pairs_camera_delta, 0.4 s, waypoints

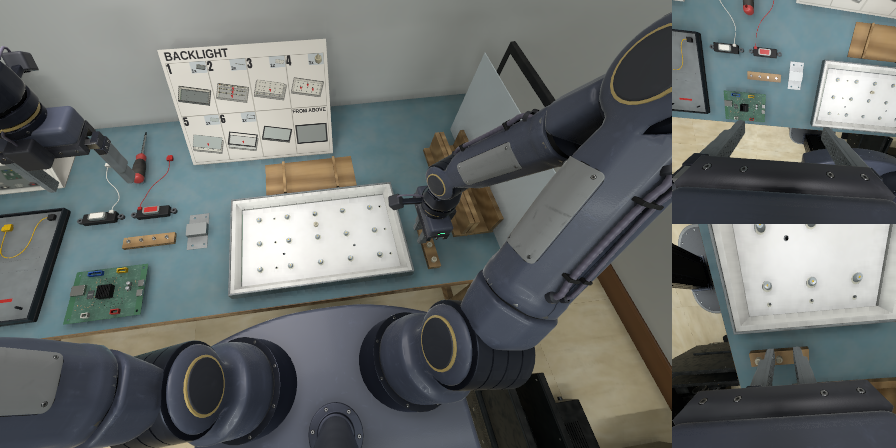R 203 21 741, -1 48 88, -14 -87 47, 26. L -397 -73 494, 0 47 88, 99 -13 7, 110. Base. Head -8 62. Camera 736, 0 -47 -88

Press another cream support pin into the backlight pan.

R: position x=+35 y=+18 z=+18 rotation rx=+0.0 ry=+0.2 rz=-0.1 | L: position x=+0 y=+0 z=+0 rotation rx=+0.1 ry=+0.0 rz=+0.0 | base forward=+0 left=+0 turn_left=+0.0
